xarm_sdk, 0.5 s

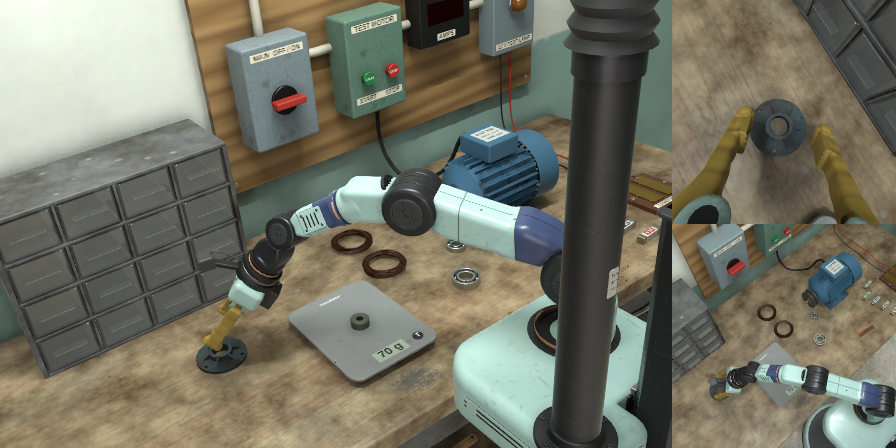R 483 330 69, 41 45 -79, 74 -67 0, 64. Camera -406 611 758, 75 -43 -50, -55 -83 -11
arm.set_servo_cartesian([482.9, 330.5, 69.0, 179.8, -37.9, 48.1])
arm.set_gripper_position(546)

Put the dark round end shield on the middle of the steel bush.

arm.set_servo_cartesian([491.3, 340.9, 25.0, 179.8, -37.9, 48.1])
